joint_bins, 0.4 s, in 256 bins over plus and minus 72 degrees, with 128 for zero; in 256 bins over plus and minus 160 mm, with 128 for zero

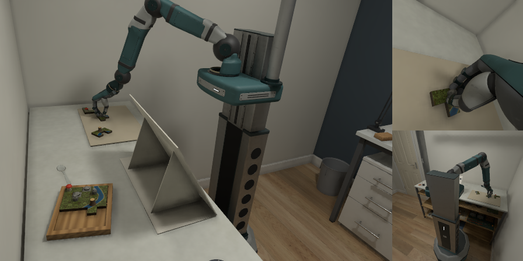R joints 40 61 100 -17 0, 513 -366 32, 0 0 -100, 76 -65 0, 8, tips 15 33 124, 22 58 125, 4 54 125. Torso joints 784. Base. Camera 758 982 584, -47 -78 -42, -87 48 10

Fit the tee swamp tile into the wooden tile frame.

128 123 131 130 128 0 128 128 128 128 128 128 128 128 128 128 128 128 128
